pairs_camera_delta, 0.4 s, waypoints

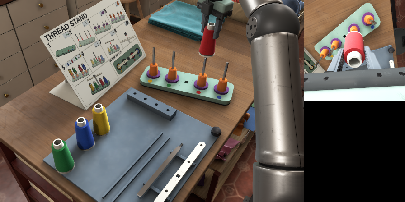R 199 -237 990, -2 74 68, 63 53 -57, 43. Base. Camera 762, 1 -73 -68

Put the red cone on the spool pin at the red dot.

position x=-2 y=+68 z=+64 grip=-10 | base forward=+0 left=+0 turn_left=+0.0
